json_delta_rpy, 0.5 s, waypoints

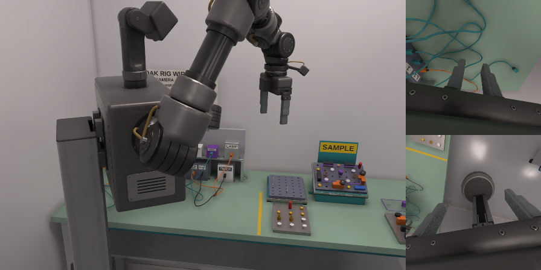R 456 -28 559, 0 0 -100, 0 -100 0, 110. L 165 601 152, -21 22 -95, -72 -69 0, 30. Base. Camera -115 -999 883, 32 89 -33, 94 -34 0

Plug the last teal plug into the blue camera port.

{"left": {"position": {"x": -132.5, "y": -30.6, "z": -45.3}, "rotation": {"roll": 0.0, "pitch": 0.1, "yaw": 35.5}}, "base": {"forward": 0.1, "left": 0.0, "turn_left": 0.0}}
